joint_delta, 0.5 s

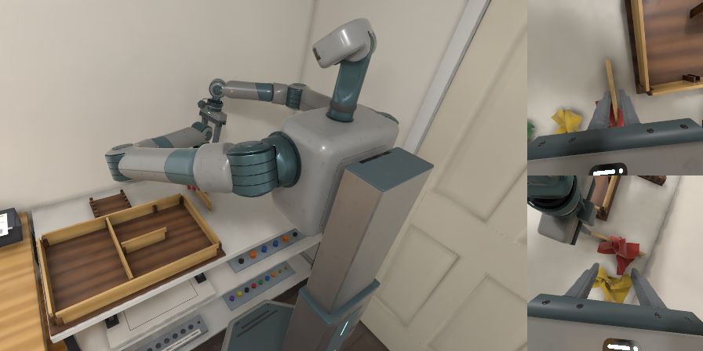R joints 85 12 -88 70 -89 81 -43, 697 24 203, -3 18 -98, 98 19 1, 73. L joints 68 29 -85 101 71 -88 69, 576 115 78, -1 0 -100, 4 100 0, 21. Torso joints 798. Base. Camera -352 576 855, 63 -55 -56, -59 -80 12

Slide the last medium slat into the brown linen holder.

R460487487494465446615503 L496491499489493505499500 B500500500
